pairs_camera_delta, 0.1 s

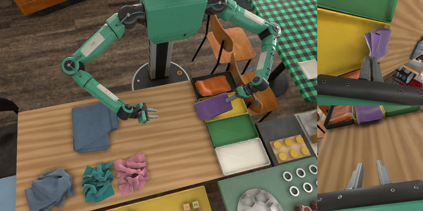R -20 50 1298, 78 7 62, 23 89 -39, 30. L 430 -32 1333, -67 44 60, -71 -12 -70, 3. Base. Camera 1293, 3 -41 -91

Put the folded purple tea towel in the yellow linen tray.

R: position x=+0 y=+0 z=+0 | L: position x=+14 y=+2 z=+14 rotation rx=+0.0 ry=-0.5 rz=+0.2 grip=+1 | base forward=+0 left=+0 turn_left=+0.0
